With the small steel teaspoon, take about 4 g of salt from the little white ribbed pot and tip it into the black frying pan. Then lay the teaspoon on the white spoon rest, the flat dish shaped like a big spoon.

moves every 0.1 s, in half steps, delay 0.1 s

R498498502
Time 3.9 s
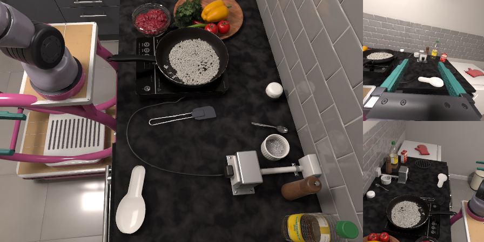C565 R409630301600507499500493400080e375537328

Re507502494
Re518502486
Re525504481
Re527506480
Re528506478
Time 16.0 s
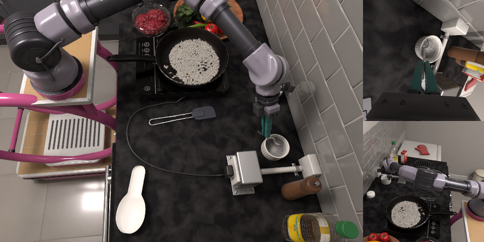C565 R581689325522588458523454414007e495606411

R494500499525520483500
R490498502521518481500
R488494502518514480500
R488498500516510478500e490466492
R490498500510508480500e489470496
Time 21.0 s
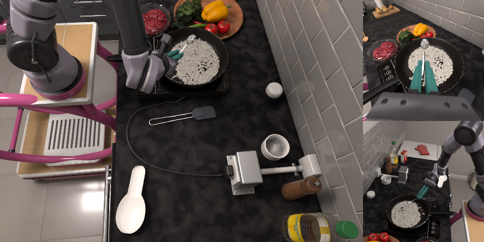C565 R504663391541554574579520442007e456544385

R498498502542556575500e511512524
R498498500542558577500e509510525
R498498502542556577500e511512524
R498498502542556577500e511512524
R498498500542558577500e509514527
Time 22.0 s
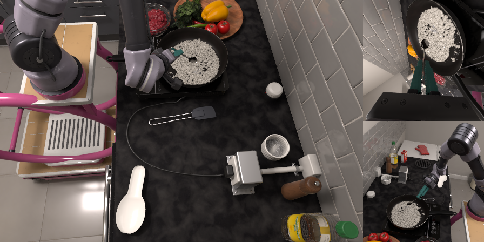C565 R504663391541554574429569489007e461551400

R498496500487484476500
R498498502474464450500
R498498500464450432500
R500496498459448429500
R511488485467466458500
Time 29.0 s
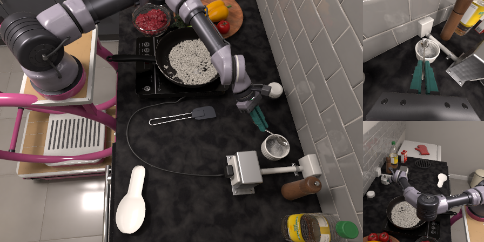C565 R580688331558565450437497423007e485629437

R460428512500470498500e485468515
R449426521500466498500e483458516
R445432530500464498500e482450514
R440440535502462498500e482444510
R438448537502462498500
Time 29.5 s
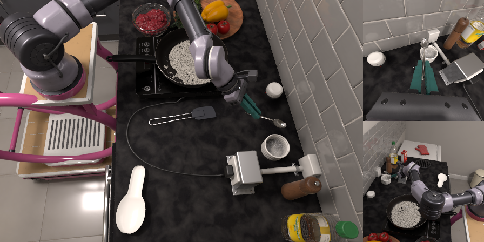C565 R568670336571563469463497407007e480619442

R437456541502462498500
R437464543502462498500
R438470545502462498500
R438474547502462500500e484428481
R441480549502462500500
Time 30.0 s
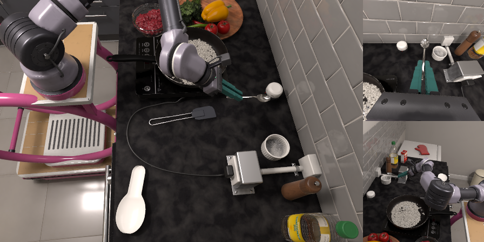C565 R551660348580560496497498400007e475601441

R442484548502462500500
R445488550502462500500
R445492550502460500500
R447496552502460500500
R449500551502462500500
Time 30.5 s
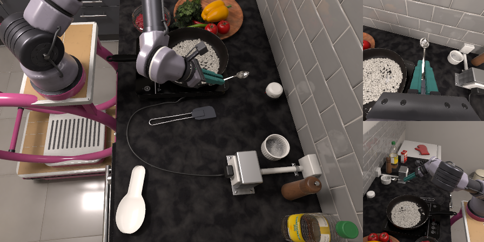C565 R537657361577559524531498405007e470580433

R450504553502462502500e488442449
R452506553504460501500e492448449
R455510552504462499500
R461514549502466500500
R468514543502470502500
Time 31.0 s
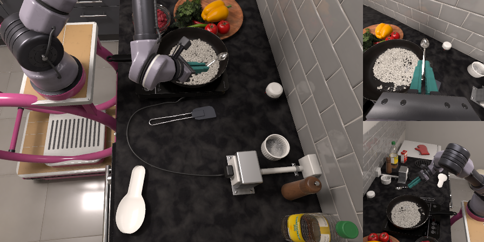C565 R525659374566557550561499421007e467566420

R474512534502476502500
R482508522500484500500
R489506517500490500500
R494502509500494500500
hold
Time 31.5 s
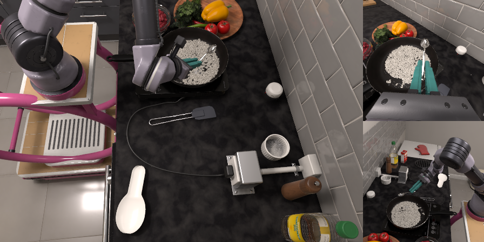C565 R520662382556557560573500432007e467562414

hold
hold
hold
R498498500484482481500
R498498500465464460500
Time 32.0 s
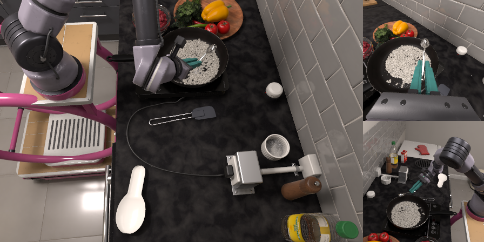C565 R520662381556557560574498433007e467562414

R498498500450450447500e493484485
R498498500443442438500e491484484
R498498500440438435500e490480480
R496496501440438435500e489480478
R496496501440438435500
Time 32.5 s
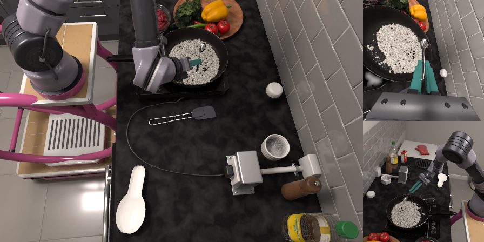C565 R520662381556557561575434492007e465557408

R498498500439438433500
R498498500437438433500
R498498500437438433500e491486484
R498496500439438433500e493488485
R498498500445442440500
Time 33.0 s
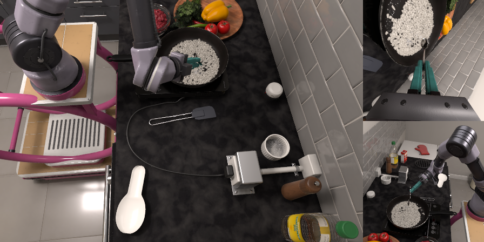C565 R520662381556557560508424565007e462552402

R496498503464464462500
R498496500490490490500
R498498500516518519500
R498498500537538541500
R498498502552552555500
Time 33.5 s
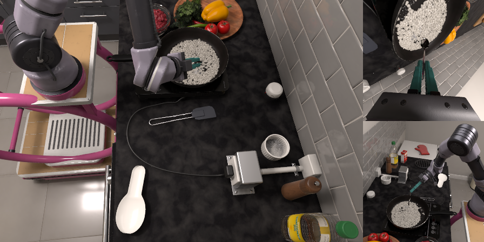C565 R520662381556557560491432573007e461551400

R498498502557560562500e511516522
R496498503560562565500e511518526
R496496501562562565500e511518522
R498496500562562565500
R498498502561562567500
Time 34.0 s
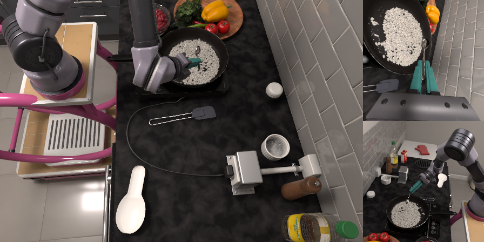C565 R520662381556557561564424512007e464555406

R498498500561564567500
R500498498557560562500
R510494480533544540500e509520525
R522490459504528520500
R535488440490524512500
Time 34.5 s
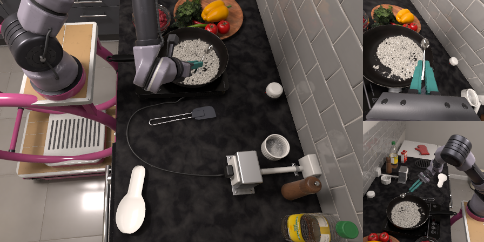C565 R522662378557559557581471450007e466560412

R544486426486528513500
R547486421482530514500e519548543
R551488420480532514500e526560546
R553492422482532514500e532568538
R555494421482532514500e539574529
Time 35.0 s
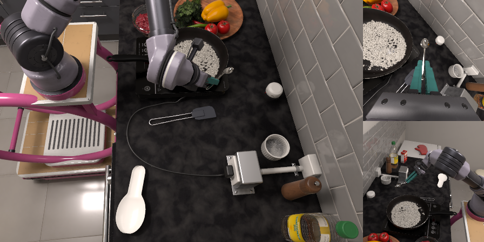C565 R535659358560573532569473433007e471570421

R556498423482532514500e541578522
R556502425482532514500e544584516
R558508425480532514500
R559514427480532514500
R559520431482530514500
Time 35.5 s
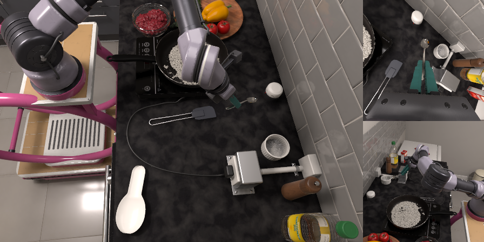C565 R551660337553585503552470420007e482591425

R560526433482530514500e547598480
R560536435482532514500e544606475
R559546441482530514500e539604470
R551550449482528514500e532596467
R543552459486524511500e524586469
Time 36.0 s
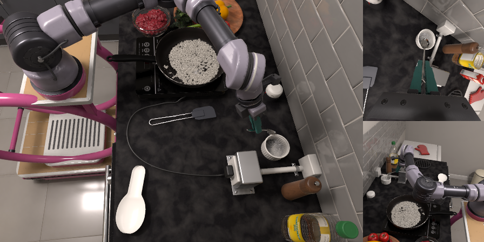C565 R567670320537590476532464413007e494617419

R529542474489518508500
R517528484493512506500
R507512494
hold
hold
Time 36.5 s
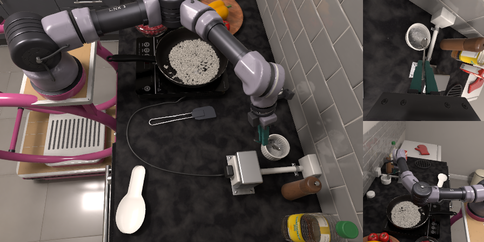C565 R573679314528590466524459412007e498631413

hold
R498498502493502507500
R499500504489504515500
R499504506487504517500
R499504506487502517500
R501506506489502518500
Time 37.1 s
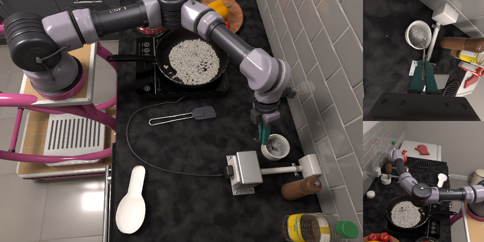C565 R574679315520589460526456414007e498634413

R503508504491502518500
R503508504491502518500
R503510504493502518500
R504514501497500517500
R504518499500500512500
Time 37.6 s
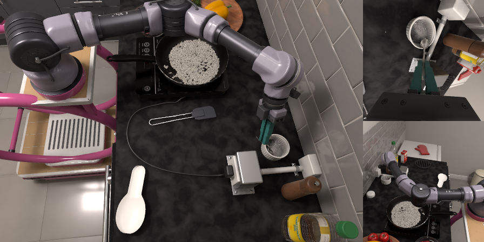C565 R575682316503588452532454418007e499638409

R500518502500500502500
R495514507498500492500
R495510513496500482500e484532540
R498510519496500478500
R502510522494500481500
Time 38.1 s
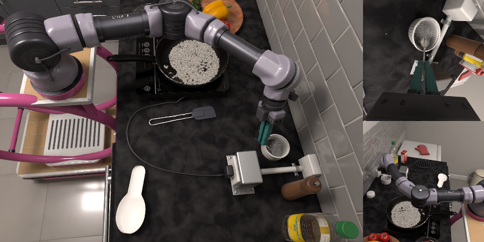C565 R575687317505587451532452418007e499642411

R507506523494500483500
R511504522495500487500
R513502522498500492500
R514500518501502496500
R516498517504502497500
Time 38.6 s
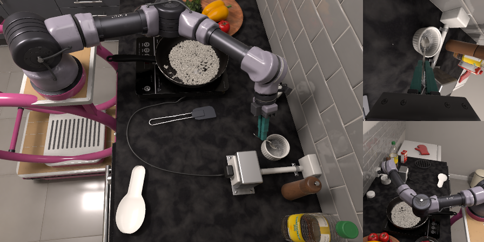C565 R578690323516584448524445420007e495649419

R515496513510506498500
R514496509516512499500
R507496503522518496500
R500498502527522491500
R496500501525522485500
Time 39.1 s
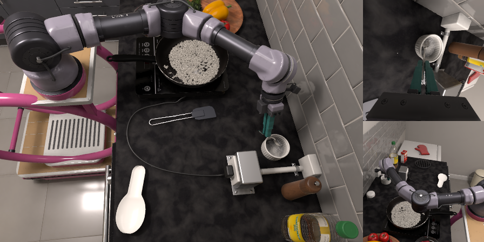C565 R582690326514589456515454413007e497644414

R494500501523518481500e503490493
R490498502520516480500
R488496502518516476500
R488498502514514471500
R488500502512510469500
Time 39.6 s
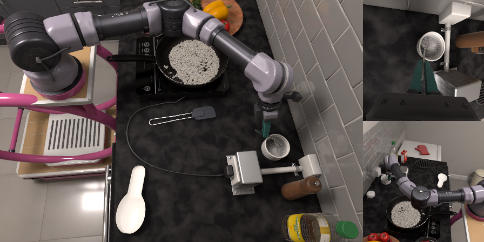C565 R581690326524593472492473404007e498640413

R488502500509508472500e486518529
R490500502505506474500
R492500502503504477500
R492498502503504477500
R492498500506504478500
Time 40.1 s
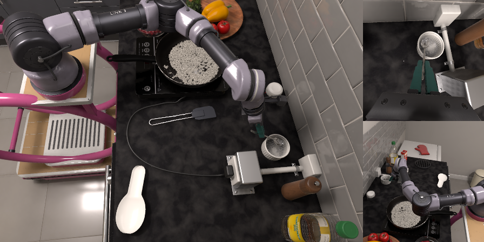C565 R578691326545586476480484403007e494644421

R492496502506502478500e491518514
R492498502503502477500
R492498502503502477500
R492496500503500477500
R492492500501498477500
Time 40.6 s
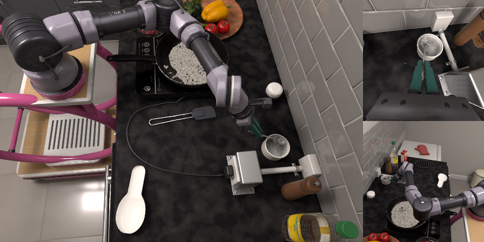C565 R577692326562576479475493403007e491649425

R488470500501494485500e498504502
R482446504501486494500e507474494
R473426509501478496500e511448494
R463416520501474496500e509432496
R450416535502470498500e504422501
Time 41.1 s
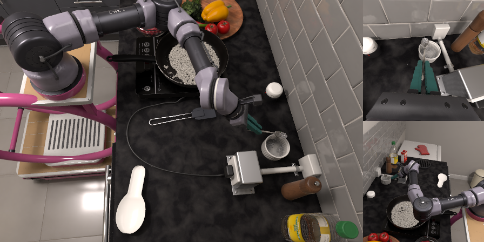C565 R573682327572568486484497401007e491646426

R442422546502466498500e497412507
R434430558501464496500e490406512
R428442566503462495500e484398513
R425454572504462497500e478392513
R426464576504462497500e471386510
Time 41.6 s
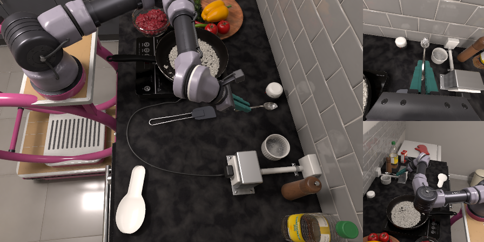C565 R557662340576564510515497401007e490622429

R427476580504462497500e464386505
R425484583504462497500e461386500
R427492582504462499500e460392492
R429498584504460499500e459400488
R433506583504462499500e462416485
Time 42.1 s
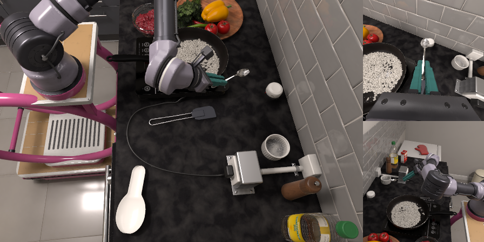C565 R538657361571561536547498412007e480593431

R438512578504466499500e468430484
R450516565504470499500e476448484
R461516551504476499500e487466484
R473514536502484500500
R482508524502490500500
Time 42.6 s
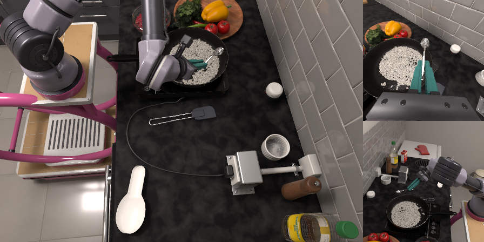C565 R524661379558558557570500428007e472577427

R490504512500494500500
R495500503
hold
hold
hold
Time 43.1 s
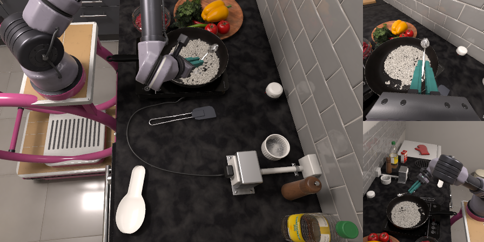C565 R522662382556558560573500432007e472576427

R498498500484482481500
R498498500466462462500
R498496500453450448500
R498498500443442438500e488470480
R498498498440438435500e490472480
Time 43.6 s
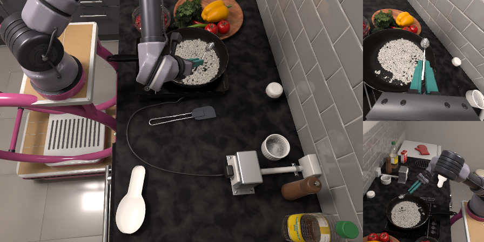C565 R522662382555558560583467455007e470571423

R496496501440436435500e489472476
R498496500440436435500
R498498500438436435500
R498498500438436435500
R496496501440436435500e489478478
